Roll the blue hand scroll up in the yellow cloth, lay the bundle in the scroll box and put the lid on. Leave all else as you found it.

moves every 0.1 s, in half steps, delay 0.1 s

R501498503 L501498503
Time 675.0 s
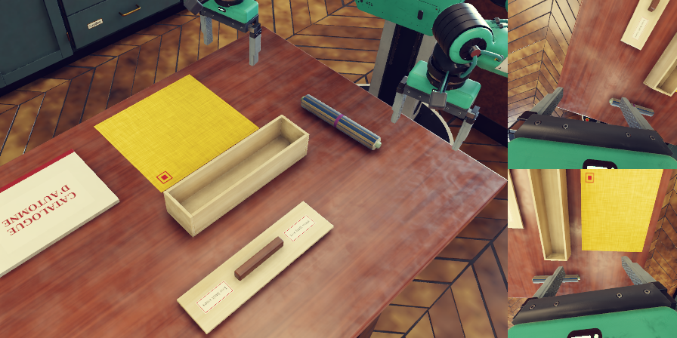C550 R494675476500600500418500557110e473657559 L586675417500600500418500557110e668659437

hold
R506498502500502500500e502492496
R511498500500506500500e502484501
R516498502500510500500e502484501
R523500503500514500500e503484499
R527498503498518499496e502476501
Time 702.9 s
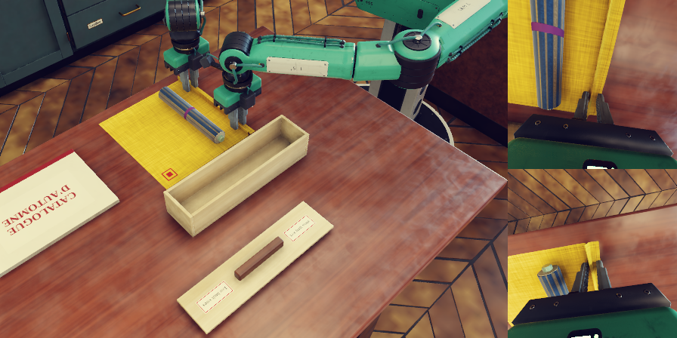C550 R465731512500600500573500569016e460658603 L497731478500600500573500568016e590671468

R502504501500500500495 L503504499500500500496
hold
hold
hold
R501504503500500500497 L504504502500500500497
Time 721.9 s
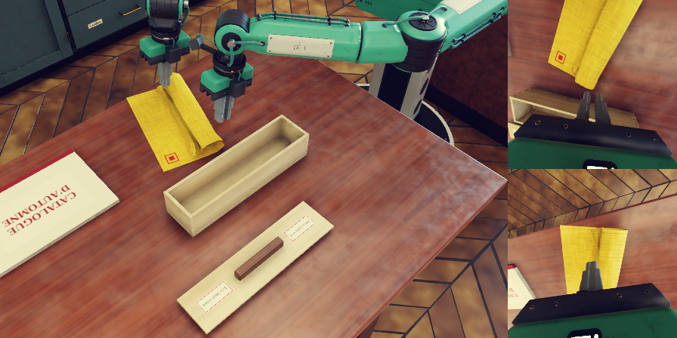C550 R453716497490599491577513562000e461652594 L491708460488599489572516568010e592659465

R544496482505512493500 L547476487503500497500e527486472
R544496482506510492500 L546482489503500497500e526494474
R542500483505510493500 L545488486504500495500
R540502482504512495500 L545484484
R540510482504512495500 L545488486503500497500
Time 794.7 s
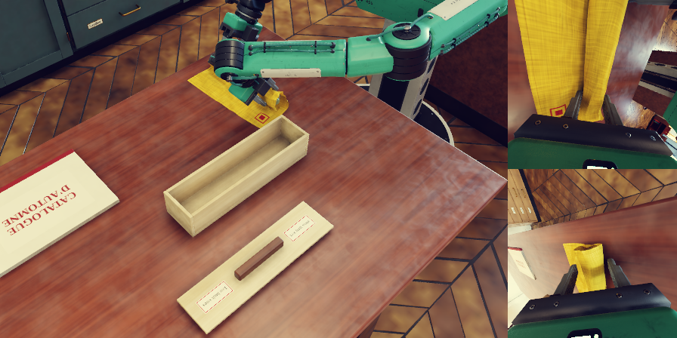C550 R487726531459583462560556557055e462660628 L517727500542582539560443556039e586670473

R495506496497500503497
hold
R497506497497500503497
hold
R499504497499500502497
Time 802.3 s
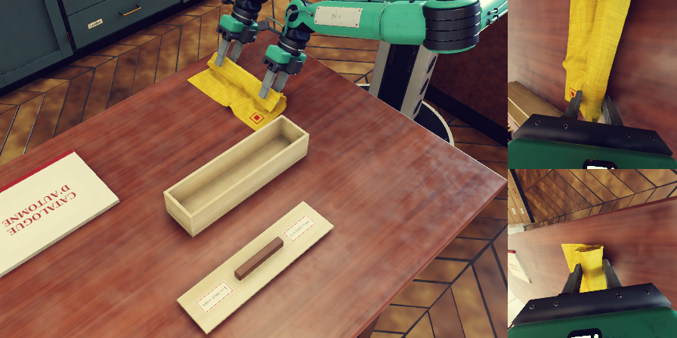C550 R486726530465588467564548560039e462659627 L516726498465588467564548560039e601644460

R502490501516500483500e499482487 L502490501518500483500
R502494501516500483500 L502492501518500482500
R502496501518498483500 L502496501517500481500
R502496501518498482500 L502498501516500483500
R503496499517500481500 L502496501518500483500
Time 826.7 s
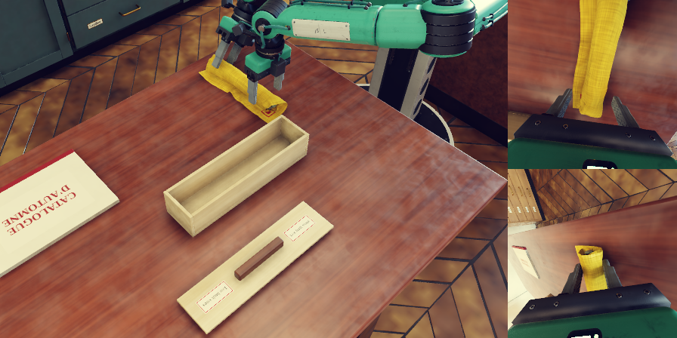C550 R484727528457580459558559556039e462660627 L514724497491599492572513568077e600645461

L504498502477500525500
L504500502474500526500
L506500502474500526500
L505498504477500525500
L503500503479500524500e492480514
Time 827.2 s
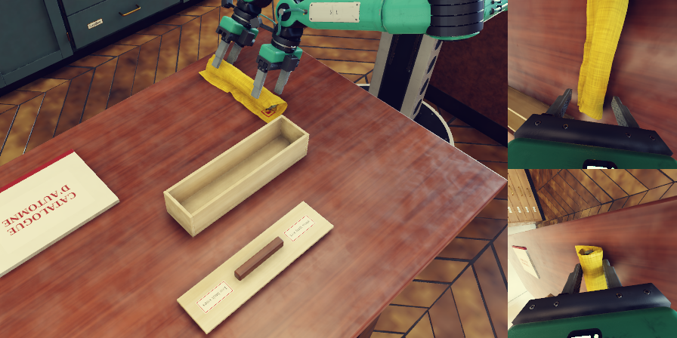C550 R484727528457580459558559556039e462660627 L515724498465588467564548560077e600637463

L504500502480500522500
L504498502485500515500
L504498502491500511497
L499504497
L497510497497500501497
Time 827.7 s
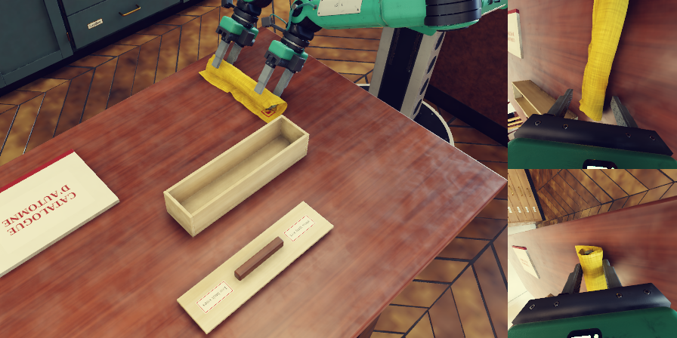C550 R484727528457580459558559556039e462660627 L515725498456580459558560555071e599635465

L497508497
L497506497500500500497
L496510494
L496510494500500500497
L494512493
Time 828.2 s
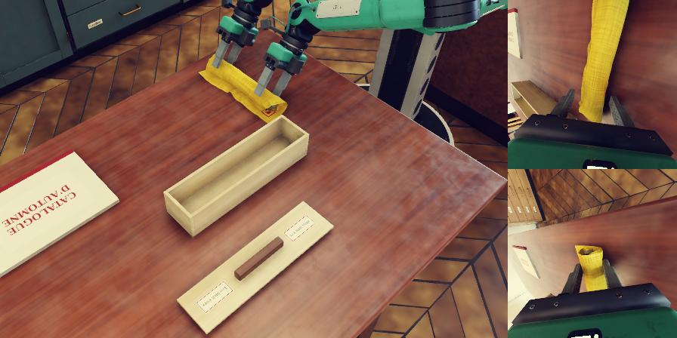C550 R484727528456580459558560555039e462660627 L514725497457580459559560555064e598636465

L492512492499500502497
hold
L494510493498500504497
hold
L496508494498498504497
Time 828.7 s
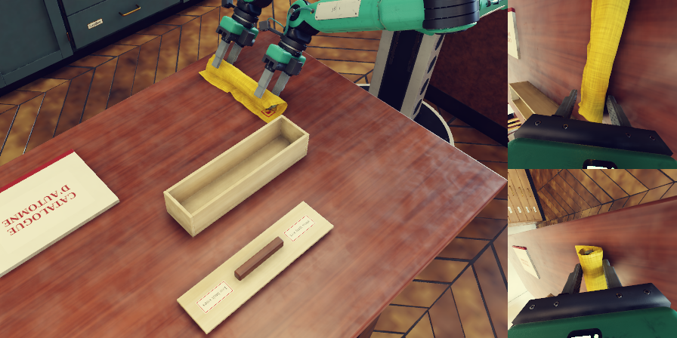C550 R484727528456580459558560555039e462660627 L514726497457581460559559555055e598637465

hold
L497506497498500504497
hold
L499506497499500502497
hold
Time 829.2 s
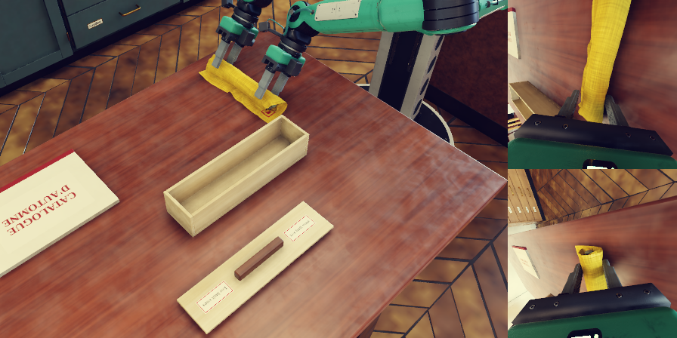C550 R484727528456580459558560555039e462660627 L514727497457580459559559555048e598637465

L499504497499500502497
hold
L499502497498500504497
hold
L498500499499500502497
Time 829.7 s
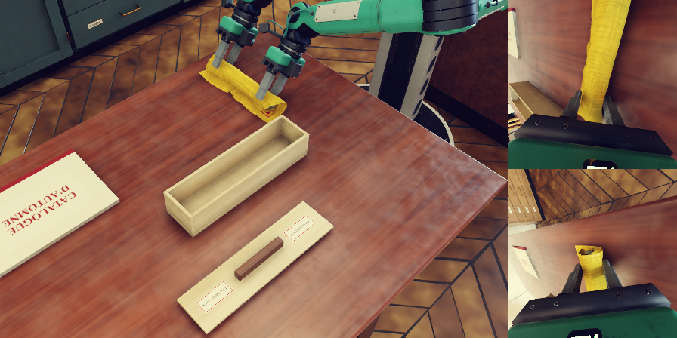C550 R484727528456580459558559555039e462660627 L513727496456580459558560555039e598637465

hold
L500498500500500500497
hold
R501498498499500502497 L500498500499500502497
hold
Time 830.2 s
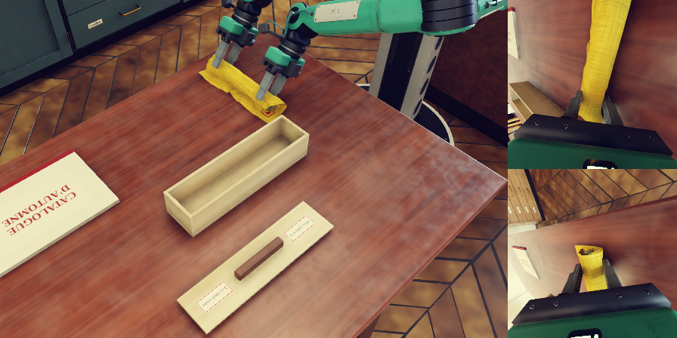C550 R484727528456580460558560555039e462660627 L513727496456580459558560554039e598638465

hold
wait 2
R502498501501498498500 L502498501503500499500
R502498501502498496500e503490499 L502498501504500495500
R502498501507500494500e499488493 L503498499507500494500e500498500
R502496501510500491500 L503496499510500491500e502496496
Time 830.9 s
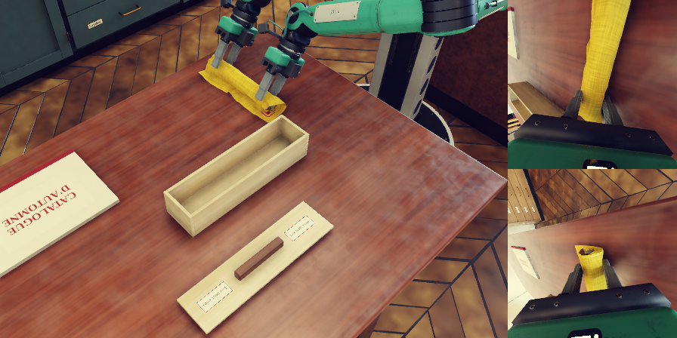C550 R484727528459582461560557557039e462658627 L513727496458582461560557556039e598637464

R502496501512500486500 L502494501512500486500
R504496502515500485500 L504494502515500485500
R504494502518500483500 L502494501516500483500
R503494499518500482500 L502496501517500481500
R502496501519500480500 L502496501518500482500
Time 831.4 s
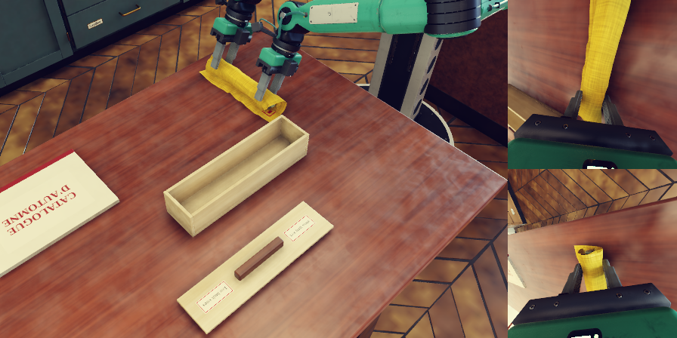C550 R484727528470592473567540563039e462655624 L513726496471592472567540562039e599639463

R502496501518498482500 L502498501518500482500
R503496499517498481500 L503498499518500482500
R503498499518500482500 L502498501518500482500
R502498501518500482500 L502498501518500482500
R502498501519500480500 L502498501518500482500
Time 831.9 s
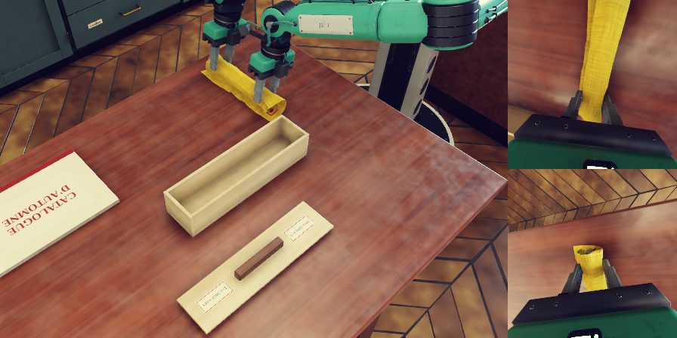C550 R484726528488599490572515568039e461653619 L513726496488599490572515567039e599645461

R504498500517500479500 L502498501517500479500
R503498499518500482500e499492471 L502498501517500479500e482522512
R502496501518500482500 L502498501518500482500
R503494499518500482500 L502498501518500482500
R503498499518500482500 L502498501518500482500
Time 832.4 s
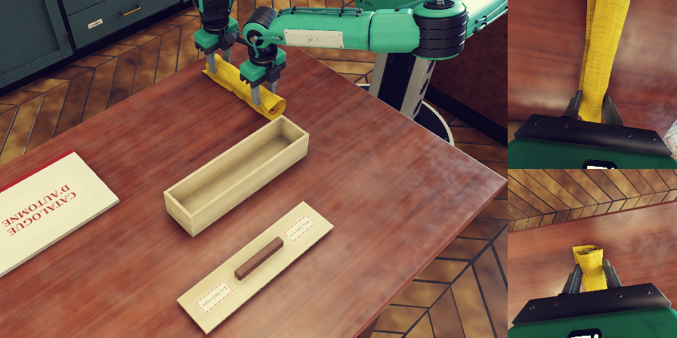C550 R484726528508599508572489568039e461652612 L513726496508599508573489568039e595652464

R502498501517500481500 L502498501517500481500
R502498501517500481500 L502498501517500481500
R502498501519500480500 L502498501518500482500
R503498499519500480500 L502498501518500482500
R503498499518500482500 L502500501517500481500
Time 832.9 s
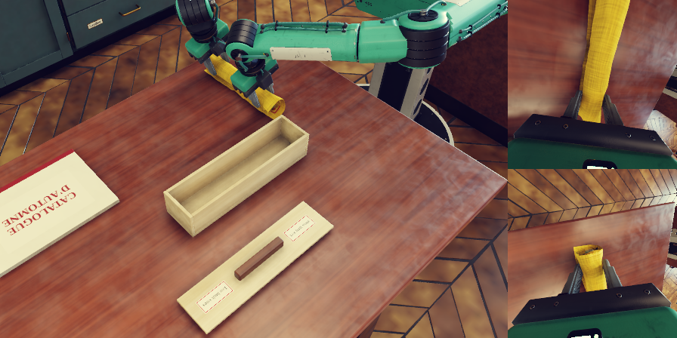C550 R484726527528592526567461563039e460654603 L513726496528592526568462563039e589660468

R502498501518500483500 L502500501516500483500
R502500501515500485500 L502500501515500485500e471526533
R503500499512500486500 L502500501512500486500e472520536
R502500501512500487500 L502500501510500487500
R504500502508500492500 L504500502508500492500
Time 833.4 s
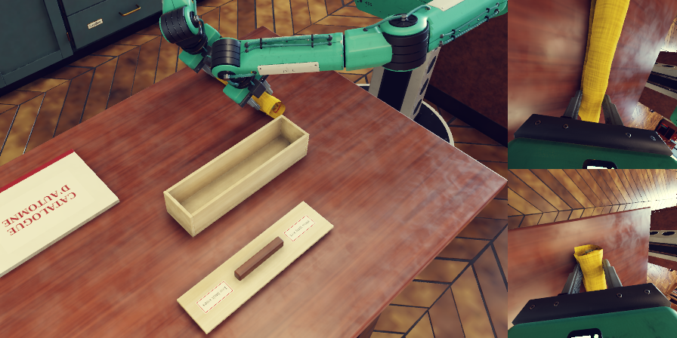C550 R484727527541583539560444556039e461656596 L513726496541583538560444557039e583666476

R502500501504500495500 L504500502504500495500
hold
L502500501500500500500
hold
hold
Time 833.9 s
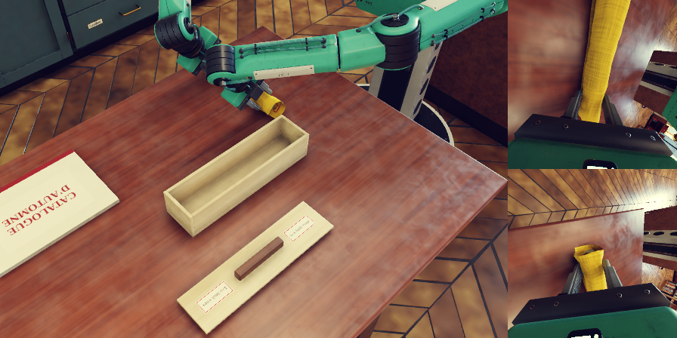C550 R484727527543581540559441555039e461657595 L513727496543581540559441555039e581667478

hold
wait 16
L502496501500500500514
L501492498500500500521
L499490497
L498494495
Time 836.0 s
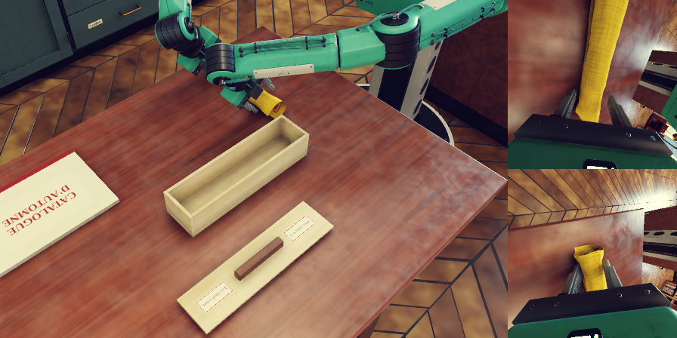C550 R484727527543581540559441555039e461657595 L512725495543581540559441555060e581667479

L499490497499500502500
L499486497498500504505
L496480494496500505500
L493474491493500506505
L489468489492498510500
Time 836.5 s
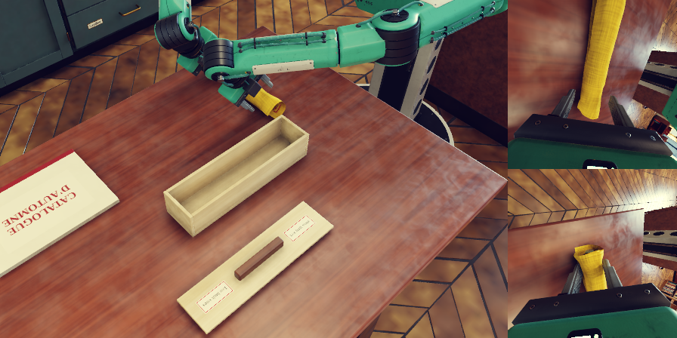C550 R484727527543581540559441555039e461657595 L510721494541583538561445557070e581664479

L491464485489496511500
L496460483487494512500
R502500501500500500514 L501458481485490511500e517456479
R501496498500500500508 L507458477482488512500
R499492497499500502513 L513456475482488512500
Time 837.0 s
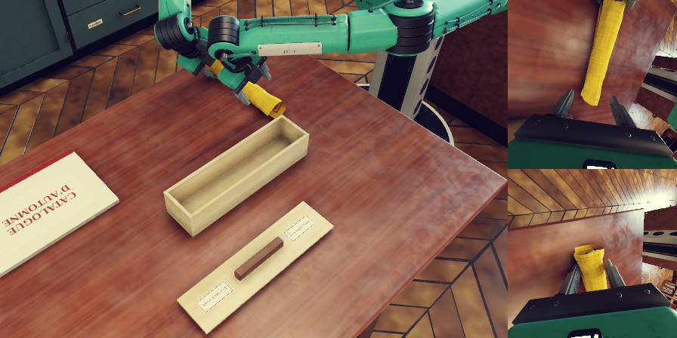C550 R484726528543581540559441555050e461657595 L509711489529592528561460568070e586653472

R496494494 L515460469482486512500
R498490495500500500528 L517466468481486514500
R498488495499500502500e502490490 L517472468481486514500
R495492491496500505500 L513480464485484511503
R501490492492500508500 L512484461489482511500
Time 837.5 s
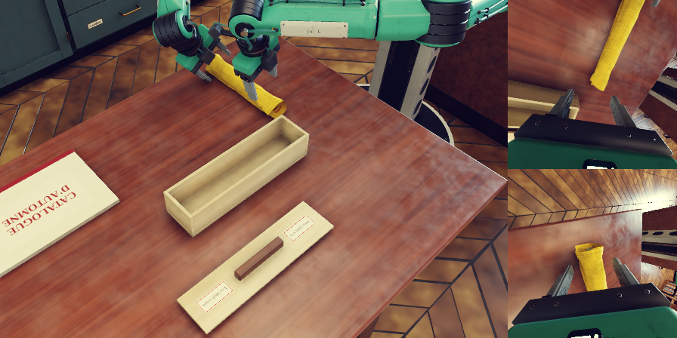C550 R482724526542582540560442556075e461655594 L513703480515598514554480581074e598642463

R507494494492500510500 L512484461488480513496e532478481
R511496494488500513500 L512486460491478511500e529480482
R514498493486500514500 L511486457491478511497
R515498491485500515500 L509488452491478511500
R514500493484500517500 L509490447491478511500
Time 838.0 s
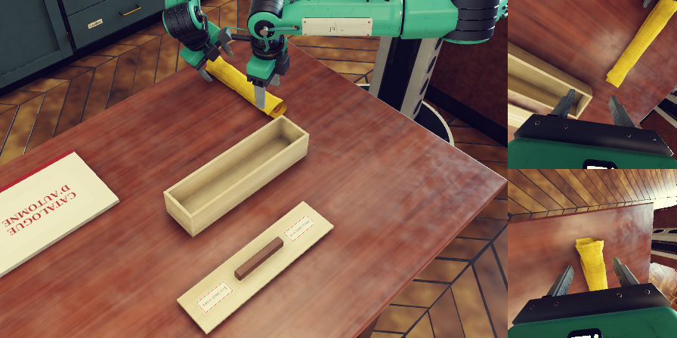C550 R485724524532590530566456561075e461653598 L515699467502600507538493592067e607636457

R514498493484500517500 L509490447491478511500
R515498491484500517500 L510488446491478511497
R513500490484500517500 L508490443491480511500
R513500490484500517500 L507494442489480511500e519492491
R515500491484500517500 L505496441489478511500e518492494
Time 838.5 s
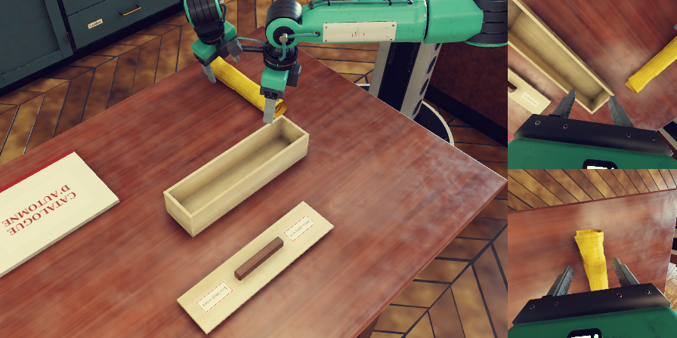C550 R488724521516598515571478567075e461651602 L516697452491600497518505598064e615634453

R515500491482500517500 L505492441491478511500e516496493
R515500491482500517500 L505492440491478511500
R515498489484500517500 L507492442490478513497
R513498490484500517500 L506496444490478513500
R513498490484500517500 L506498444491478511500
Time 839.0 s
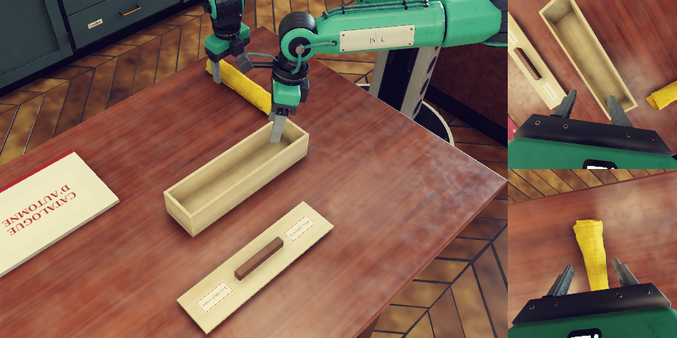C550 R491725518499600500573501569075e461650604 L517696435481597485495514599061e620633451

R513500490484500517500 L505500446493478512500
R513500490484500517500e500492494 L505502446497478514497
R513498488484500517500 L503504445500478515507
R515498489484500517500 L503506445499480517500
R515502491484500517500 L502512447499480517500e508516492
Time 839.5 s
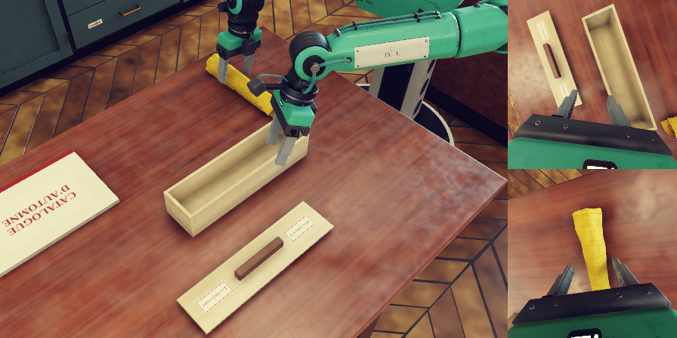C550 R494725515483597485571523567075e461649603 L518698420473594478473515595058e624636448

R513500490484500517500 L503514445499478517497
R513498490485498515500 L501516444498478514507
R512498492485498515500 L501520444498478514500
R509500493488500513500 L499522444499478517500
R509500495492500510500 L499524444499480517497
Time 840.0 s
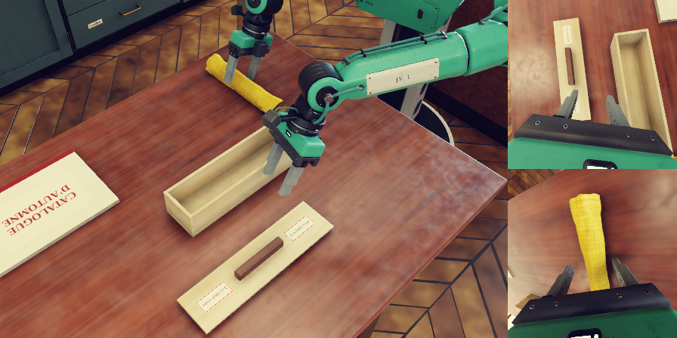C550 R497725512469590471565543562075e461650600 L517704402464588470450509586055e626641446

R508500497492500508500 L501526444498480514500
L501526446498480514500e489528500
R502498501498500504500e500494494 L500524452499482513500
R502496501499500502500 L500522459499484513500
L499518465498488510500
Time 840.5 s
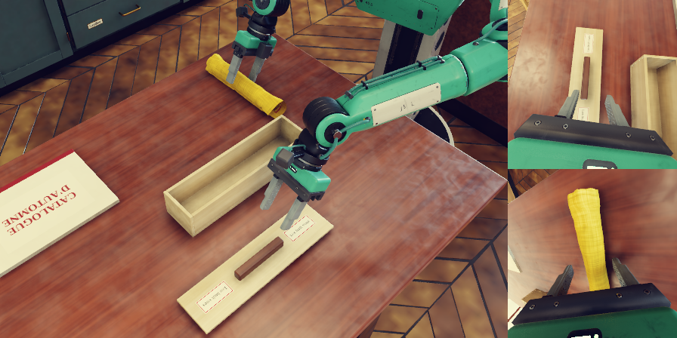C550 R498725512466588468564547561075e461650599 L517711389459583463435502576052e624648445

L501514472499490508503
L501508483500492506500
L502504490500496504496
L502500494499498502500
hold
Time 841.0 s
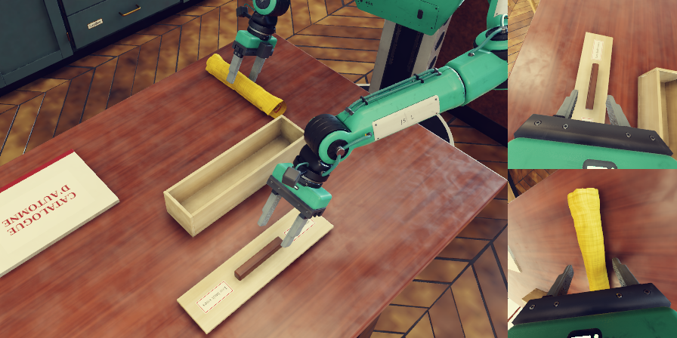C550 R498725512466588468564547561075e461650599 L516713384458582461432500573050e623652445

hold
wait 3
R499504497500500500496
R497510497
R498508499500500500496
R500506500500500500496
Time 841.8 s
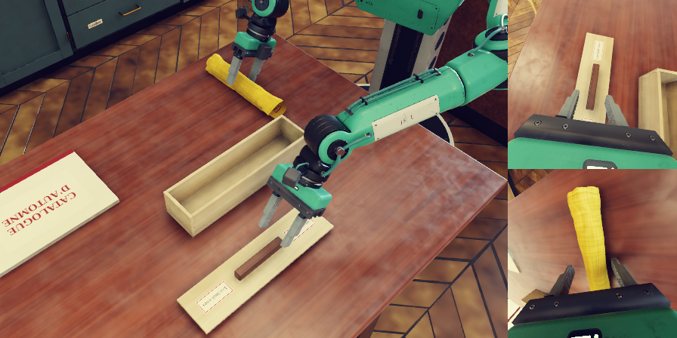C550 R498726511466589468564546561070e461650599 L516713385458582461431500573050e623652445

R499506497
R497508497499500502496
hold
R499508497497500501496
hold
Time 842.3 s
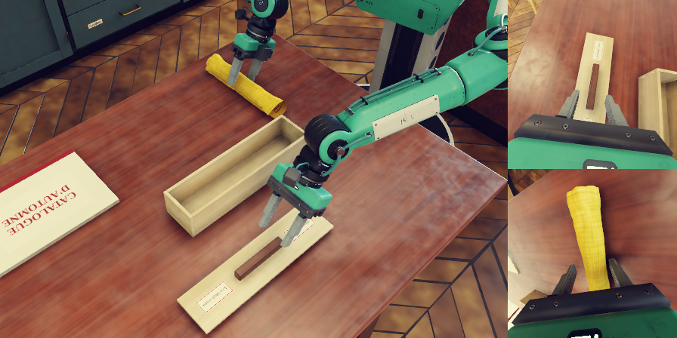C550 R497727511466589469564546561059e461651598 L516713385458582461431500573050e623652445

R499506497499502502496
hold
R499504497497500501496
hold
R499502497497500501496
